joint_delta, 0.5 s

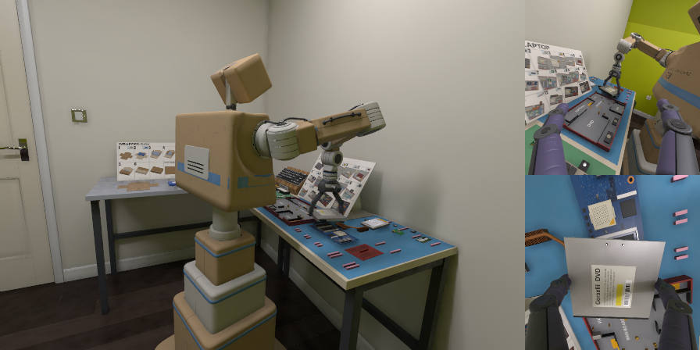R joints 111 26 -119 110 -66 10 23, 370 -213 61, -1 0 -100, -86 52 1, 119, tips 0 -68 147, 0 68 147. L joints 41 65 -24 81 -81 62 129, 369 296 236, 5 -100 -7, -95 -7 30, 126, tips 0 75 146, 0 -74 147. Torso joints 455. Base. Camera -472 -776 400, 64 75 -19, 77 -64 4

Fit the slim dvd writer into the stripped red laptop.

R499398524515520495466485t500538502i500443499 L498499501501501499501500 B500500500
